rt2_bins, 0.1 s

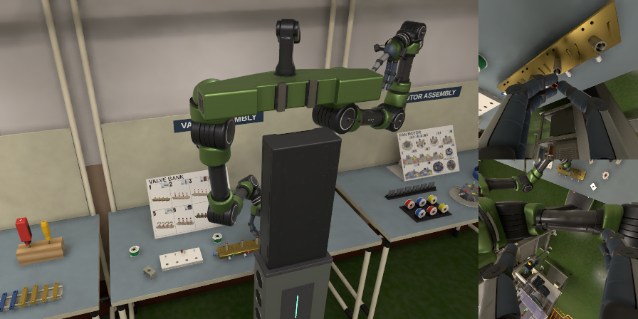R 163 -448 1665, -18 50 -85, 36 -77 -53, 126, tips 0 -75 146, 12 74 147, -12 74 147. L 321 -32 917, -18 15 -97, -64 -77 0, 0, tips 0 7 145, 12 -9 146, -12 -8 147. Base. Camera -1059 483 2111, 84 -26 -48, -30 -95 0

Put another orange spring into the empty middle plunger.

0 128 128 128 128 128 128 0 128 128 128 128 128 128 128 128 128 130 126 124 124 123 128 255 128 128 128 128 128 128 128 128 128 128 128 128
